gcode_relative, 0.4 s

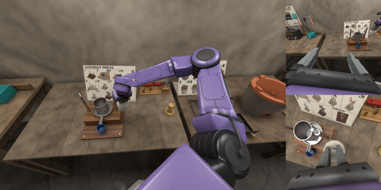R 549 -229 238, 38 -7 -92, -18 -98 0, 22. L 346 428 397, 85 -42 -32, -51 -81 -29, 94. Base. Head -38 47. Camera 112 -49 776, 53 -42 -74, -62 -79 0

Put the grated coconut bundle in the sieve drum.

T1 G91 G1 X30.3 Y70.9 Z24.6 A-0.1 B0.0 C0.4 S0.0
